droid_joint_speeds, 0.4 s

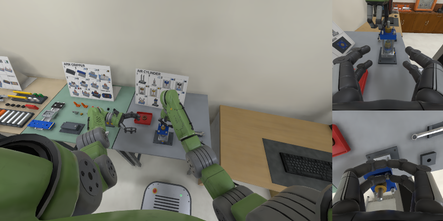R joints -31 7 48 49 132 131 -92, 499 53 148, 0 0 -100, -26 -97 0, 0, tips 18 -7 130, 18 5 130, -18 12 130, -18 -12 130. L joints 39 18 37 14 134 -165 41, 461 259 160, 0 -97 -26, -100 0 0, 72, tips 18 44 147, 18 -44 147, -18 -43 147, -18 44 146. Torso joints 826. Base. Camera 106 13 843, 58 8 -81, 14 -99 0

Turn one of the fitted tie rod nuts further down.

[0.03, -0.05, -0.13, 0.28, -0.12, 0.17, 1.35, 1.00, 0.000, 0.006, -0.003, 0.000, -0.007, -0.005, 0.000, -0.009, -0.004, 0.000, 0.010, -0.004, 0.00, -0.01, 0.01, 0.00, 0.00, 0.00, 0.00, 0.43, 0.000, 0.000, 0.000, 0.000, 0.000, 0.000, 0.000, 0.000, 0.000, 0.000, 0.000, 0.000, 0.000, 0.000, 0.000, 0.000]
